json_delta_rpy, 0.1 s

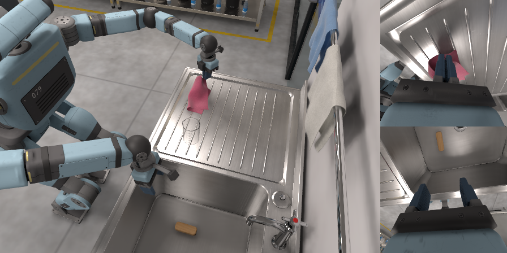R 702 -270 1025, 17 0 -98, 0 -100 0, 65. L 717 369 969, 1 0 -100, 84 -55 0, 2. Camera 944 -663 1831, -19 62 -76, 96 29 0

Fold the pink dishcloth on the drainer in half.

{"left": {"position": {"x": -0.3, "y": 0.9, "z": 1.7}, "grip": 0.00}}
